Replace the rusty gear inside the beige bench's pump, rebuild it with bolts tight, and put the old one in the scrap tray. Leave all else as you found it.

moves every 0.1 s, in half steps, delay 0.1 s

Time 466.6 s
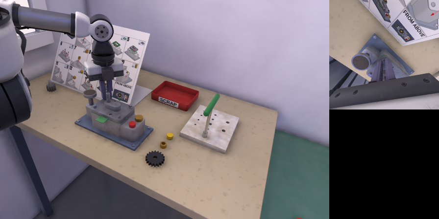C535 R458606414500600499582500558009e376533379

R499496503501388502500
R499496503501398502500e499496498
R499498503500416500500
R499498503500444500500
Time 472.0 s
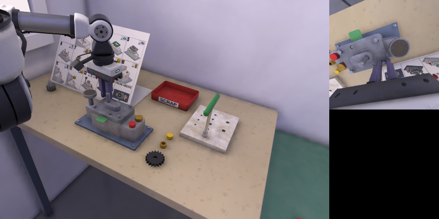C535 R458606414500600500415500553009e375538379

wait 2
R500498500500494500500
R500498500500472500500
R500498500500444500500
R500496500500416500500
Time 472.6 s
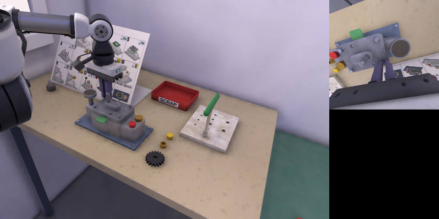C535 R458606414500600500412500547009e375538379

R502496499500396500500
R501496502500388500500e501500502
R501496502500388500500
R501496502500388500500
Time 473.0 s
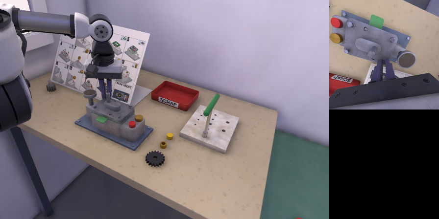C535 R458606414500600500400500491009e375537379

R501496502502388499500
R501496502502388499500
R501496502502386499500
R501496502502386499500
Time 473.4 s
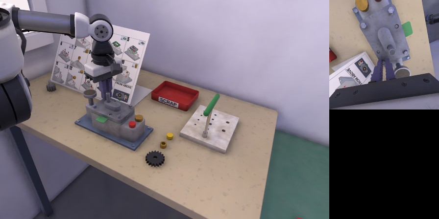C535 R458606414500600500444500417009e376536379

R503496501502388499500
R503498501500388500500e501498502
R503498501500388500500
R501498502502388499500
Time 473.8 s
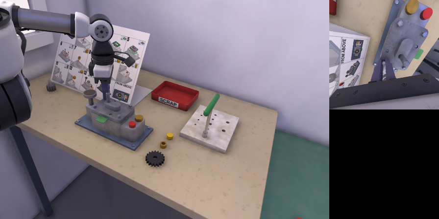C535 R458606414499600500520500402009e376535379

R502498503502388499500
R501498502502386499500
R501498502502386499500
R501498502502388499500
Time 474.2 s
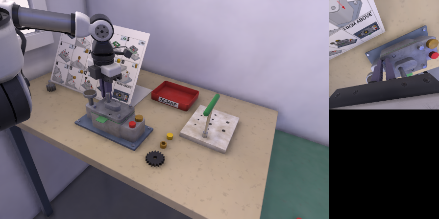C535 R458606414499600500584500445009e376533379

R499498503500388500500e500496500
R499498503500388500500
R499498503500386500500
R501500502501386502500
